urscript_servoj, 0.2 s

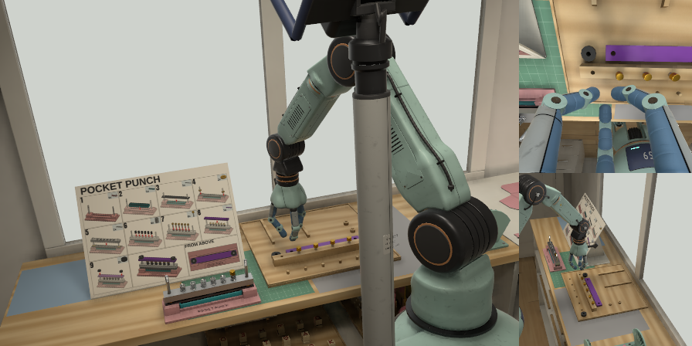R joints -11 28 109 0 40 142, 464 88 105, -1 1 -100, -65 -76 0, 19, tips 0 -18 146, 15 8 146, -15 8 146. Torso joints 322. Base. Camera -601 646 787, 84 -38 -38, -44 -90 -7
servoj([-0.1841, 0.4891, 1.8944, -0.0070, 0.6980, 2.4732])
rq_move(221)
set_thumb([0.000, -0.018, 0.146])
set_index([0.015, 0.008, 0.146])
set_middle([-0.015, 0.008, 0.146])
set_torso([0.322])
set_base([0.000, 0.000, 0.0000])

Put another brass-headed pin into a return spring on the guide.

servoj([-0.1425, 0.5231, 1.8955, -0.0135, 0.6608, 2.4325])
rq_move(220)
set_index([0.015, 0.009, 0.146])
set_middle([-0.015, 0.009, 0.146])
set_base([0.000, 0.000, 0.0001])
